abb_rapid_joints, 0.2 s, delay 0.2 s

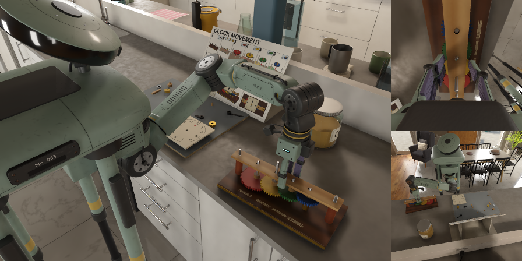R joints -3 114 74 102 -117 -99 -22, 494 -367 108, 0 0 -100, -99 -12 0, 53. Torso joints 615. Base. Camera -66 -660 719, 51 62 -60, 75 -66 -5
MoveAbsJ [-2.9,114.3,74.2,101.8,-117.2,-99.1,-21.6], vmax, fine, tool0;
g_MoveTo 52.8;
Set_torso [615.1];
Set_base [0.0,0.0,0.0];

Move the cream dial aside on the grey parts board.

MoveAbsJ [-2.9,114.8,73.5,100.9,-117.7,-100.0,-21.3], vmax, fine, tool0;
g_MoveTo 16.3;
Set_base [-0.2,-0.1,0.0];
